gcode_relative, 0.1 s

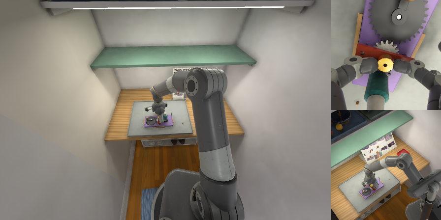R 548 315 59, 0 0 -100, 89 45 0, 21, tips 0 -24 158, 30 94 176, 0 20 160, -30 95 176. Base. Camera 17 171 786, 65 12 -75, 18 -98 0

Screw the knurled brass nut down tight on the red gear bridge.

G91 G1 X0.0 Y0.0 Z0.0 A0.0 B0.0 C0.0 S25.6
M100 (thumb) 0.0 -1.6 -0.2
M100 (middle) 0.0 1.7 -0.2
